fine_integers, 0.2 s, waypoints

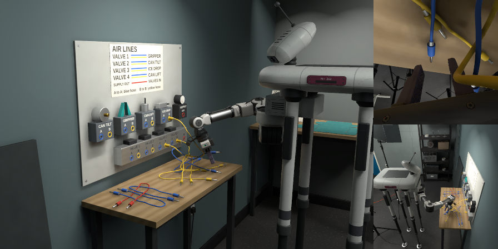R 591 -113 929, -32 -21 -93, 54 -84 0, 39. Base. Camera -270 1587 1491, 50 -84 -19, -86 -51 0
59111,-11261,92856,28582,8324,-5599,3885,0,0,0

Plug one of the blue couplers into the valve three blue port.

58386,-11220,90356,28480,8565,-5578,3885,15,0,1
